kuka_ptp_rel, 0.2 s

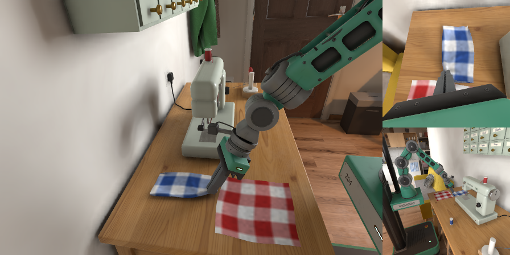R joints 6 3 28 113 -10 12 -18, 541 1 33, 43 11 -89, 26 -97 0, 2. Torso joints 431. Camera 487 441 511, 19 -83 -52, -98 -19 -6

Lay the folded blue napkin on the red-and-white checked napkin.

PTP_REL {A1 2.12, A2 -0.06, A3 0.06, A4 0.07, A5 -2.60, A6 0.52, A7 -4.33}
GRIP(0.4)
